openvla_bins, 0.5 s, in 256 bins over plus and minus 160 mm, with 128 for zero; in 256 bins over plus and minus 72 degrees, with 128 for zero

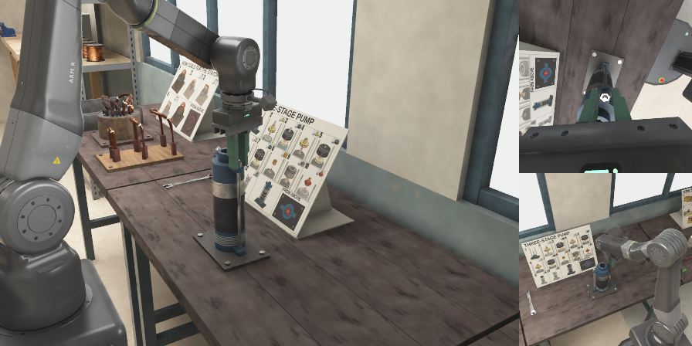R -46 -25 1050, 0 93 37, -62 29 -73, 21. Base. Camera 606, 0 -93 -37

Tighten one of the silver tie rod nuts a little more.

129 118 125 128 118 124 48 128 128 128
